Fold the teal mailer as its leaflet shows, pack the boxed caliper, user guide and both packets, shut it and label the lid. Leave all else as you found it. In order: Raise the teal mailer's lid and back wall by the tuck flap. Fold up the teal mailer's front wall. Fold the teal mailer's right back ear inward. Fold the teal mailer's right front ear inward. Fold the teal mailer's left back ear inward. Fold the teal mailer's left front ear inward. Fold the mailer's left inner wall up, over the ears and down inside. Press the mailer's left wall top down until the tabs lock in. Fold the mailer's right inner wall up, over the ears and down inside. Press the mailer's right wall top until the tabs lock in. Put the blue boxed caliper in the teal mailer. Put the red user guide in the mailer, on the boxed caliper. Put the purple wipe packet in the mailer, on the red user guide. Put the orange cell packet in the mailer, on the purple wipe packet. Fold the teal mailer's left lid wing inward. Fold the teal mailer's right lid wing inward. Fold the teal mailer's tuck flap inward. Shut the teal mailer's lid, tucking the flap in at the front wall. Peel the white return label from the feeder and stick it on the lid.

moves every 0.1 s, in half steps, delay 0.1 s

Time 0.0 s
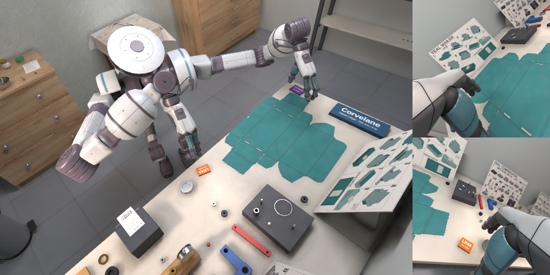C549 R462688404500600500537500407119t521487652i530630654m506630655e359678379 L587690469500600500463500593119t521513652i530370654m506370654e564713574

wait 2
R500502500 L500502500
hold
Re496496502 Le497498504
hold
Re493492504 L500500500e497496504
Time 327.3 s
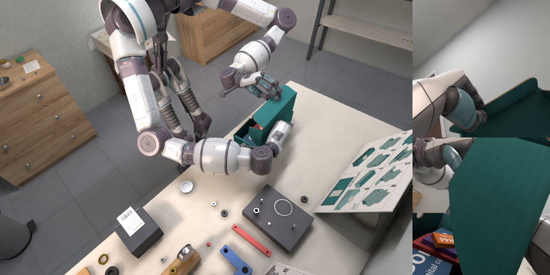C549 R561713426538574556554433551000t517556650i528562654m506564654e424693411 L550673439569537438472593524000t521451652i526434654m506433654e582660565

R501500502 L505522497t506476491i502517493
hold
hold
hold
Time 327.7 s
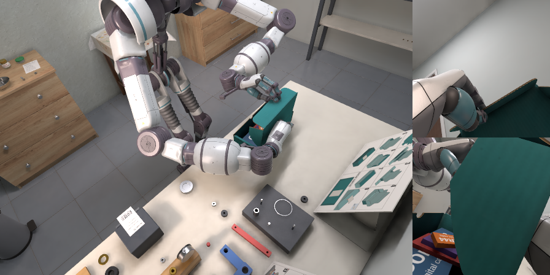C549 R561712426538574556554433551000t517556650i528562654m506564654e424693411 L550675439569537438472593524000t521452653i527434654m506434654e581661565

L499520503505500504500t503483494i501511496m500506497
L493530508506500506500t501496499i501503499m500502499
L491536509509498509500t500500499i499500500m500501500
L495538507510498510500t500499500i500501500m500502500e496508502
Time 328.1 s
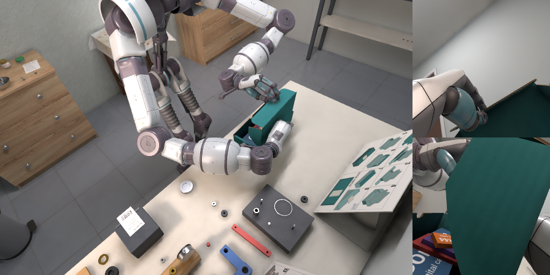C549 R561712426538574556554433551000t517556650i528562654m506564654e424693411 L549677441568539438471592526004t521455653i527432655m506430655e581662566

L501536502511500512500t500497499i500503499m500504499e499502503
L504536500512500514500t500496499i500503499m501505498e500502504
L506536499512500514500t501496498i500501498m501505497e498504505
L508532498512500514500t501499498i500495498m501504496e498502505
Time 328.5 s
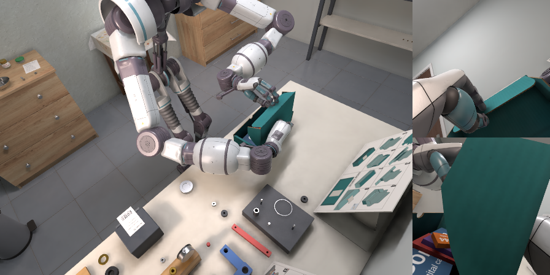C549 R561713426538574556554433551000t517556650i528562654m506564654e423694411 L547683442566547441465588531011t521459654i527431655m506423657e580664566

L508520498t500507499i501489500m500497497e500498504
L503510501506500506500t500502500i501496500m500500498
R502502499501502502500 L493496508507498510500t500503501i502496501m500497500
R504502498502502504500 L486482517512498514500t500504501i502496500m500495501
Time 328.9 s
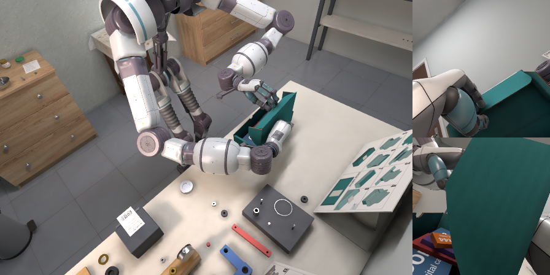C549 R562712426538574556555433551000t517556650i528562654m506564654e423693411 L548686442563553443460585535016t521460653i528422654m506425653e580664567

R504502498502500504500 L481476519516500517500t500508500i503492500m499491501
R501502497504500503500 L481472519517500518500t500503500i502498500m499497501e509480500
R501502497504500503500 L480470518520500521500t500503500i500498500m499496501e510480493
R503502496502500504500 L480462513521500523500t500505500i499497500m500494501e511480483
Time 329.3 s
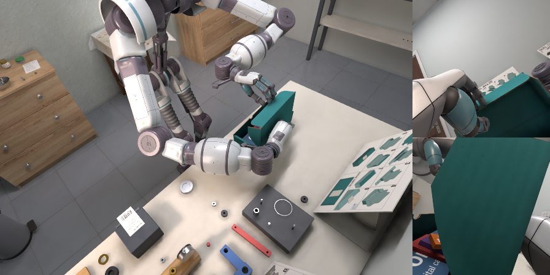C549 R562713425537573557556434549000t517556650i528562654m506564654e424693411 L543681447555566450450575544029t521466653i531417655m506417654e581662568

L484444488522500524500t500509500i499493500m500490500e513472457
L492422464523500526500t500511500i500490500m500487500e513460432
L498420454523500526500t500510500i500490500m500491500e511454428
L505436459525500525500t500506500m500497500e508460439
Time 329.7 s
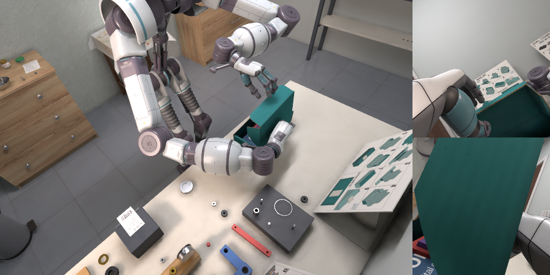C549 R562712425536574557557434549000t517556650i528562654m506564654e425693410 L540668444541583462438556555049t521476653i530408655m505404655e584655559

L516454466525500525500e506466456
L523470474523500526500e505472472
L527486474524500528500e503480480
L531500472524500528500e502486483
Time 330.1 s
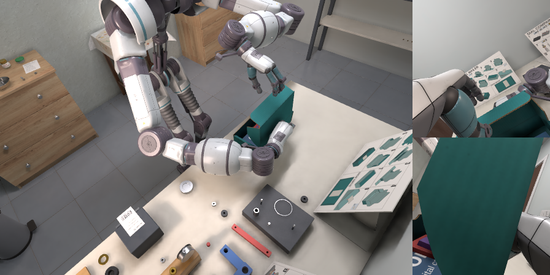C549 R562713425536574557557434549000t517556650i528562654m506564654e425693410 L542660437524595479430532563056t521480653i530404655m505404655e585648549

L535510468523500526500e501490486
L536518469520500525500
R500500500 L524510481513500516500
hold
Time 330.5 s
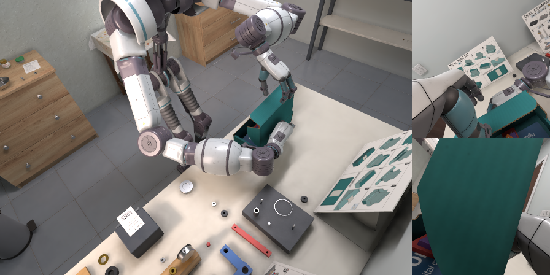C549 R562713425536574557557434549000t517556650i528562654m506564654e425693410 L549663432505600495426507566056t521480653i530404655m505404655e585645545

hold
hold
hold
hold
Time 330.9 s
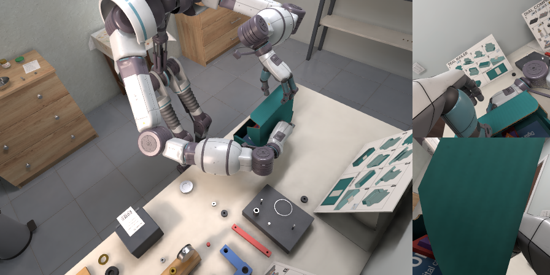C549 R562713425536574557557434549000t517556650i528562654m506564654e425693410 L549663432505600496426507567056t521480653i530404655m505404655e585645545

R500500500
hold
hold
hold
R496500497 L505514493494500494500t500502500i500498500m500498500
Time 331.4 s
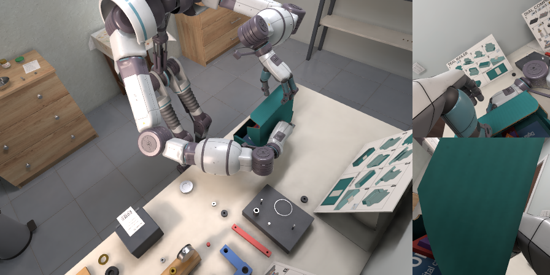C549 R562713425536574557557434549000t517556650i528562654m506564654e425693410 L549663431505600496426507567056t521480653i530404655m505404655e585645545

R493502495 L509526488489500488500t500501500i500499500m500499500
R493502495499502498500 L503530494489500488500t500503500i500498500m500497500
R493500495 L495526503490500490500
R491500496499500498500 L484526513492500493500t501502500
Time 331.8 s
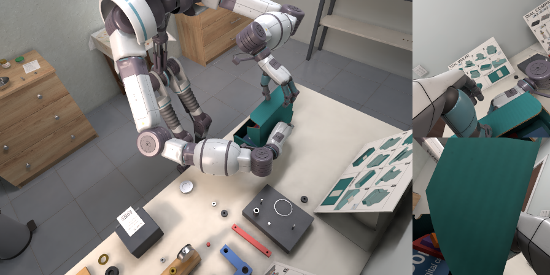C549 R561713424536574557557434549000t517556650i528562654m506564654e423693410 L550667430511599490426515566059t521482653i530402654m505402655e585648547

R493500495499500498500 L476526519494500494500i500499500
R494500494 L476526522494500494500t501501500e497512515
R494500492499500498500 L478526523494500494500
R491500491 L478526523495500496500
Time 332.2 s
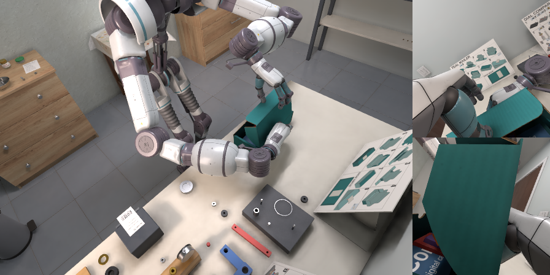C549 R560713423537574556557434549000t517556650i528562654m506564654e422693410 L546672433516598485427522565062t521483653i530401654m505400655e584652550

R491502491499500498500 L477528521494500494500
R492500493 L478530519494500492500
R493502495499500498500 L479536516494500492500
R493502495 L481540515493500490500
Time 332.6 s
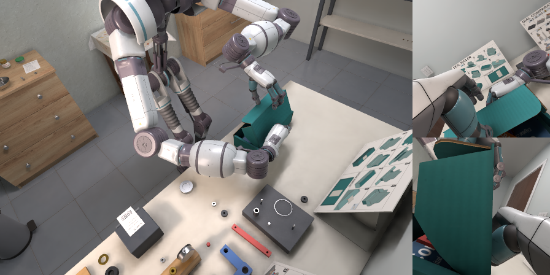C549 R558713422539573556556433549000t517556650i528562654m506564654e420693410 L542678438521596481429528564062t522483653i530401654m505400655e582656554

R493502495499502498500 L483538516493500490500e494520514
L490524510494500494500
hold
hold
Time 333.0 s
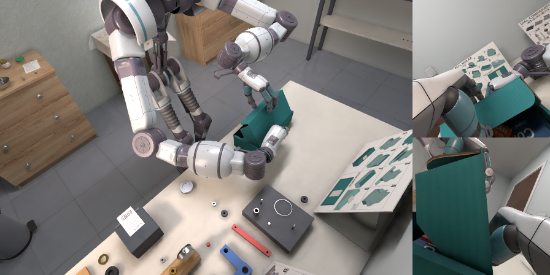C549 R556713421540573555555433549000t517556650i528562654m506564654e418694410 L539684440526593476430536562062t522483653i530401654m505400655e581660557

hold
L500502500i500501500m501501499
Lt500499500
Lm501502500
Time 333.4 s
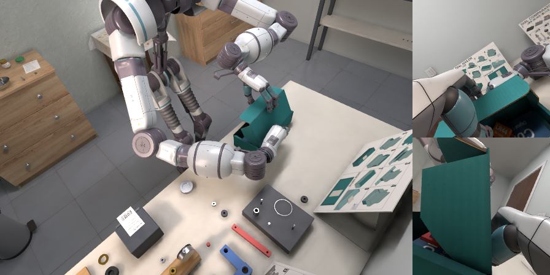C549 R556713421540573555555433549000t517556650i528562654m506564654e418694410 L539684440526593476430536562064t522484653i530400655m506400655e581660557

Lm500502500
hold
Lt500502500i500499500m499500500
L499502503t500505500i500496500m500496500
L496502505503502501500t500502500i500499500m500499500
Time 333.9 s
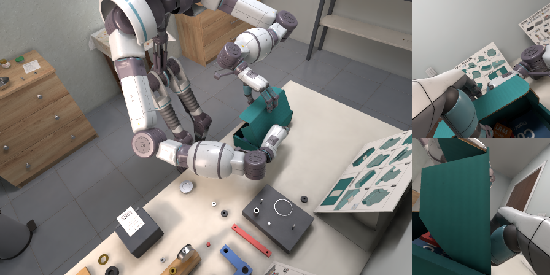C549 R556713421540573555555433549000t517556650i528562654m506564654e418694410 L539684440526593476431536562064t522484653i530399655m506400654e581660557

L495500507505502502500t500504500i500496500m500496500
L496500505507500505500t500506500i500493500m500493500
L500494500512500514500i500492500m500492500
L505488497521500523500
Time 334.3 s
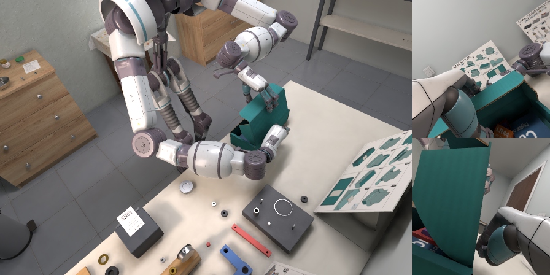C549 R556713421540573555555433549000t517556650i528562654m506564654e418694410 L538685442523595480430531564078t521490653i530392655m506392654e581660556

L506482494526500527500i500499500m500498500e507476478
L505482493527500529500i500502500e506476474
L506480494527500529500i500503500m500502500e504480473
L506482494525500530500m500503500e504486473
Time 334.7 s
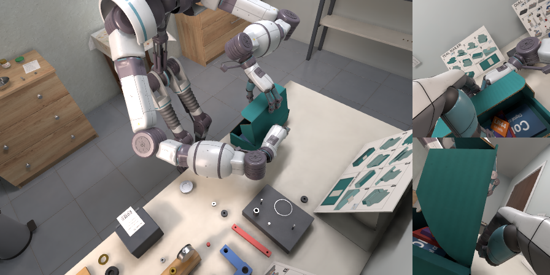C549 R557713421540573555555433549000t517556650i528562654m506564654e418693410 L538681441504600498427504568083t521492653i530389654m506388654e582656552

L504482495523500526500i500503500e502486474
L503488496521500523500t500498500i500501500e506476477
L500494500515500515500t500497500m500504500e509468488
L497502504506500508500t500495500i500504500m500502500e511474499
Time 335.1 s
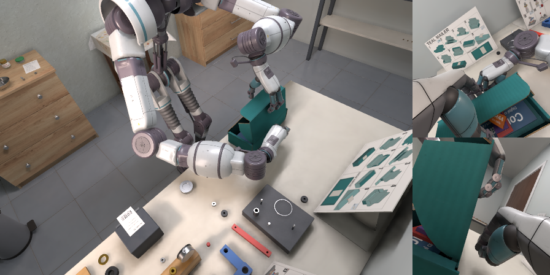C549 R557713421540573555555433549000t517556650i528562654m506564654e418694410 L538678441486598514428480566080t521492653i530391654m506391654e583652547

L492508506t500487500i500510500m500504500
L490512507499500498500t501484500i500512500m500505500
L492516506494500494500t500490500i500507500m500503500
L495520507491500491500t501487499i500511500m500507500
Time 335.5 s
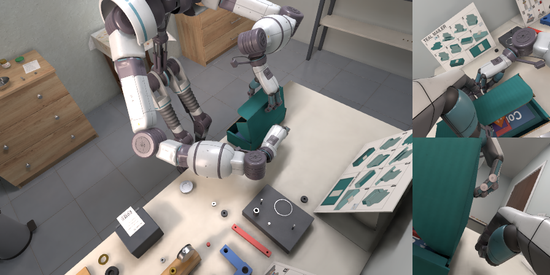C549 R556713421540573555555433549000t517556650i528562654m506564654e418694410 L537680442485598515428479566067t522483653i530397654m506395654e584650547

L493526508491500491500t501486498i500512499m500507499
L492530506493500490500t501485498i500512499
L496526505497500495500t501484498
hold
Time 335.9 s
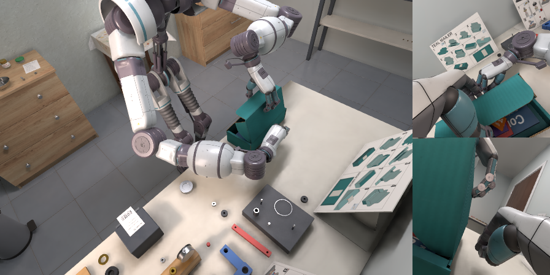C549 R556713421540573555555433549000t517556650i528562654m506564654e418694410 L536682443494600506427492568065t521484653i530400654m506398653e584652550

Lt501482498i500511500m500505500
Lt501481498i500512500
hold
L500514500t501479498i500513500m500506500
L501508502t501478497i500514499
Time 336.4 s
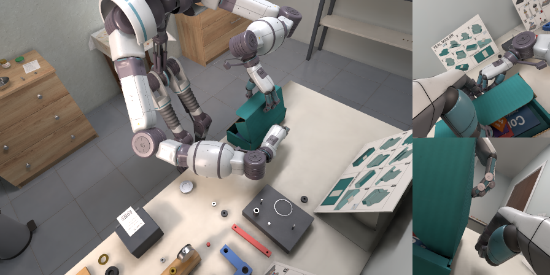C549 R556713421540573555555433549000t517556650i528562654m506564654e418694410 L536682443495600505427493568064t521483653i530399654m506398653e584652551

L502504499
L504504498t502478497i499517499m500508499
L505504493e502492495
L509504488t502478497i500519498m500510499
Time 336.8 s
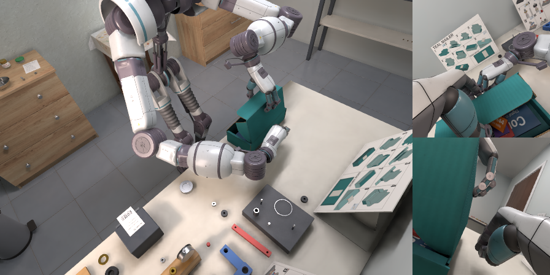C549 R556713421540573555555433549000t517556650i528562654m506564654e418694410 L536681442494600506427492568062t521480653i530398654m506397654e584652550

L514506483
L516510480
L518510479t501477495i500521497m501512498
L517508482t500484497i500516498m500509499
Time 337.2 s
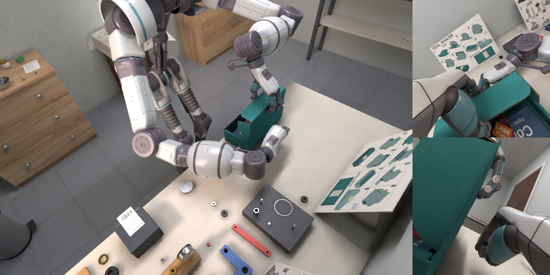C549 R556713421540573555555433549000t517556650i528562654m506564654e418694410 L540681439494600506427491568050t522473652i530403654m506402654e584650549

L512506489t500496500i500505500m500502500
Lt500505501i500496500m500496500
Li500495500
Lt500504500i500496500m500496500
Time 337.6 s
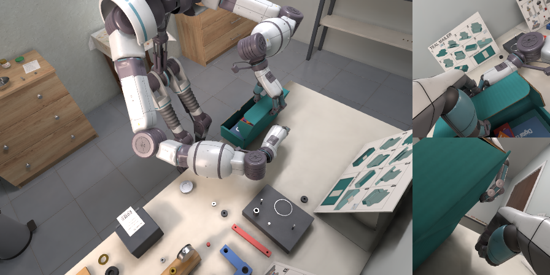C549 R557713421540573555555433549000t517556650i528562654m506564654e418694410 L541682437493599507427490568049t522473652i530404654m506402654e584650548

Lt500503500i500497500
Lt501504500i500496500m500497500
Lt501511501i500494500m500494500
Lt500517501i500491500m500490500
